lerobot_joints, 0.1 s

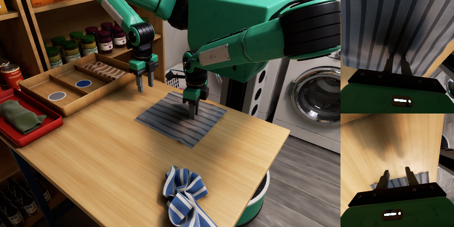R joints 124 42 -127 137 -81 64 -7, 382 -177 57, -1 0 -100, -100 -3 0, 47. L joints 112 19 -118 132 92 -61 35, 355 46 13, 0 0 -100, -96 -29 0, 22. Torso joints 554. Base. Camera 968 486 551, -60 -55 -58, -67 74 -1
{"right_j1.pos": 124.1, "right_j2.pos": 42.3, "right_j3.pos": -127.0, "right_j4.pos": 137.5, "right_j5.pos": -81.2, "right_j6.pos": 63.8, "right_j7.pos": -6.6, "right_grip.pos": 43, "left_j1.pos": 112.1, "left_j2.pos": 19.0, "left_j3.pos": -118.0, "left_j4.pos": 132.4, "left_j5.pos": 92.4, "left_j6.pos": -61.1, "left_j7.pos": 34.6, "left_grip.pos": 20, "t1.pos": 554.1, "forward.pos": 0.0, "left.pos": 0.0, "turn_left.pos": 0.0}

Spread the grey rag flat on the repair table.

{"right_j1.pos": 123.8, "right_j2.pos": 41.5, "right_j3.pos": -126.7, "right_j4.pos": 137.5, "right_j5.pos": -81.3, "right_j6.pos": 63.6, "right_j7.pos": -5.9, "right_grip.pos": 43, "left_j1.pos": 112.2, "left_j2.pos": 19.3, "left_j3.pos": -118.0, "left_j4.pos": 132.7, "left_j5.pos": 92.5, "left_j6.pos": -61.2, "left_j7.pos": 33.9, "left_grip.pos": 20, "t1.pos": 554.0, "forward.pos": 0.0, "left.pos": 0.0, "turn_left.pos": 0.0}
